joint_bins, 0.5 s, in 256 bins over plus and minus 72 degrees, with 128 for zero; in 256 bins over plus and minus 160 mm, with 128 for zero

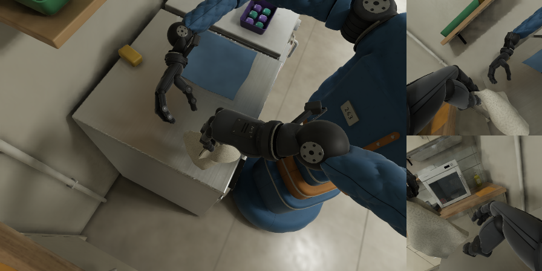R joints 81 57 -84 82 147 -41 -6, 589 -209 1001, -23 83 -50, 96 28 2, 57, tips 17 10 124, 27 84 125, 6 84 124, -16 84 121. L joints 133 15 -116 94 -83 32 -141, 557 -60 1141, 15 -15 -98, -69 69 -21, 0, tips 17 -36 125, 24 -54 126, 6 -51 125, -13 -47 121. Torso joints 338. Camera 694 107 1618, -21 -34 -92, -94 32 9

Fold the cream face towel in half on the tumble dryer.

123 125 134 124 126 124 127 153 128 128 128 128 128 128 128 128 128 128 128 128 128 128 128 128 128 128 128 0 128 128 128 128 128 128 128 128 128 128 128 128 129
